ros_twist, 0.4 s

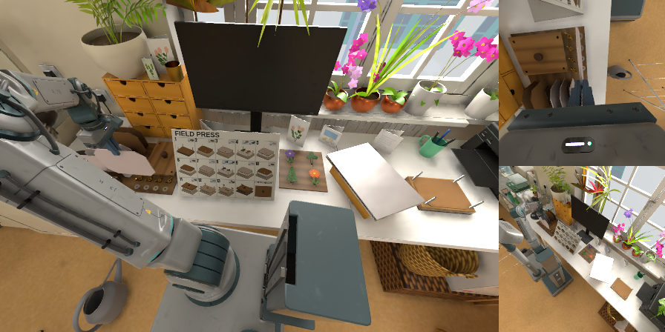R 474 -293 264, 1 0 -100, -7 100 0, 2. Base. Head -80 53. Camera -64 77 774, 10 -60 -80, -99 -17 0

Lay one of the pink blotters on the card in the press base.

twist: {linear: {x: -0.276, y: -0.016, z: 0.006}, angular: {x: 0.00, y: 0.00, z: 0.00}}
gripper: {position: 0.000}
cmd_vel: {linear: {x: 0.000, y: 0.000}, angular: {z: 0.000}}
head: {pan: 0.00, tilt: 0.00}
